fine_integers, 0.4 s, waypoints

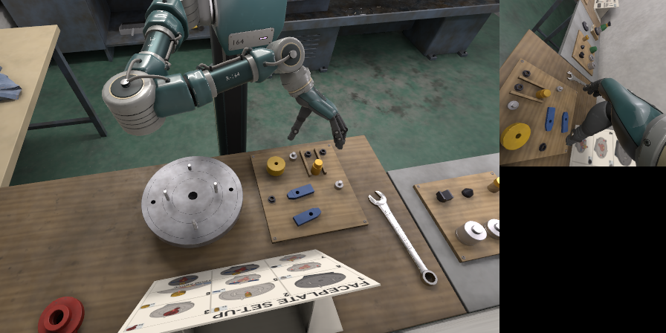R 437 86 188, 34 -15 -93, 40 92 0, 96, tips 15 -12 123, 21 106 124, 4 106 125, -13 107 122, -28 104 102. Base. Camera 839 -230 734, -55 19 -82, 30 95 2
43694,8557,18845,5671,27130,-1121,9600,1504,-1201,12308,2108,10569,12422,398,10625,12529,-1253,10676,12160,-2816,10442,10219,0,0,0

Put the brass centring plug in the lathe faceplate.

42515,13739,8197,3369,23388,-1431,9600,1493,-1193,12310,2112,10562,12425,393,10616,12531,-1256,10666,12164,-2816,10434,10224,2,-3,-1
